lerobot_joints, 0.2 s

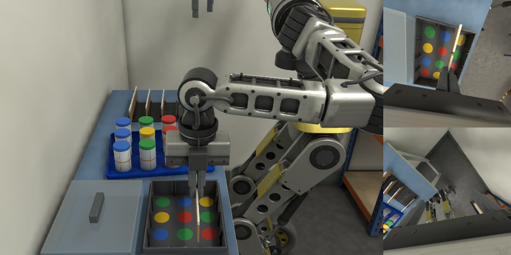R joints 109 73 -82 121 -71 110 -109, 331 -304 267, 0 0 -100, -34 -94 0, 110. L joints 110 112 -110 113 83 -92 -79, 251 515 95, 0 0 -100, -99 -16 0, 2. Torso joints 382. Base. Camera 191 1054 533, 11 -87 -48, -99 -13 1
{"right_j1.pos": 109.5, "right_j2.pos": 73.2, "right_j3.pos": -82.0, "right_j4.pos": 120.6, "right_j5.pos": -70.7, "right_j6.pos": 109.8, "right_j7.pos": -108.8, "right_grip.pos": 100, "left_j1.pos": 110.4, "left_j2.pos": 112.4, "left_j3.pos": -110.0, "left_j4.pos": 113.0, "left_j5.pos": 82.6, "left_j6.pos": -92.0, "left_j7.pos": -79.0, "left_grip.pos": 2, "t1.pos": 382.0, "forward.pos": 0.0, "left.pos": 0.0, "turn_left.pos": 0.0}

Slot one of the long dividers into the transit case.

{"right_j1.pos": 109.4, "right_j2.pos": 73.2, "right_j3.pos": -82.0, "right_j4.pos": 120.7, "right_j5.pos": -70.7, "right_j6.pos": 109.8, "right_j7.pos": -108.8, "right_grip.pos": 100, "left_j1.pos": 110.1, "left_j2.pos": 112.6, "left_j3.pos": -110.5, "left_j4.pos": 113.2, "left_j5.pos": 82.4, "left_j6.pos": -91.3, "left_j7.pos": -79.2, "left_grip.pos": 0, "t1.pos": 381.9, "forward.pos": -0.2, "left.pos": 0.0, "turn_left.pos": 0.0}
